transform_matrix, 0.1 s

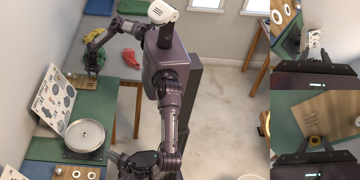R 394 -557 26, 0 0 -100, 89 -46 0, 52. L 347 226 161, 74 -67 0, 0 0 100, 41. Base. Camera 412 1090 1476, -15 -71 -69, -99 16 5
right matrix: 0.460 0.888 0.001 0.394 0.888 -0.460 -0.001 -0.557 -0.001 0.001 -1.000 0.026; gripper: 0.052
left matrix: 0.672 -0.001 0.740 0.347 0.740 0.000 -0.672 0.226 0.001 1.000 0.000 0.161; gripper: 0.041
base: 0.000 0.000 0.000

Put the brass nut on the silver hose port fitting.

right matrix: 0.452 0.892 0.000 0.394 0.892 -0.452 0.000 -0.556 0.000 0.000 -1.000 0.026; gripper: 0.012
left matrix: 0.672 0.000 0.740 0.347 0.740 0.001 -0.672 0.226 -0.001 1.000 0.001 0.161
